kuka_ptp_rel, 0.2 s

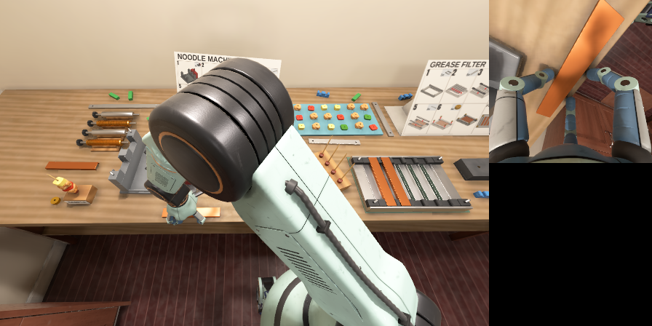R joints -56 41 109 -8 28 -119, 263 397 12, 1 0 -100, -100 -2 -1, 58, tips 0 -37 146, 32 18 146, -32 18 146. Torso joints 321. Base. Head 0 57. Camera 37 209 696, 54 0 -84, 0 -100 0

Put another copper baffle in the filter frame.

GRIP(58.4)
